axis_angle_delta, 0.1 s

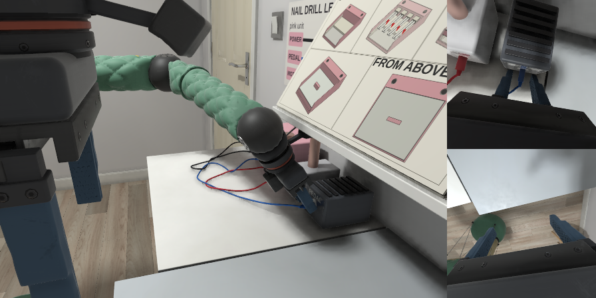R 475 -665 278, 0 0 -100, 0 -100 0, 110. L 852 -340 51, 54 0 -84, 0 -100 0, 36. Base. Camera 531 -870 411, 23 90 -37, 97 -25 -1

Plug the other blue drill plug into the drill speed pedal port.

right position: 0.0 0.0 0.0
left position: -0.2 0.0 0.4; rotation: 0.02 -0.43 0.90 0.2
base: 0.0 0.0 0.0
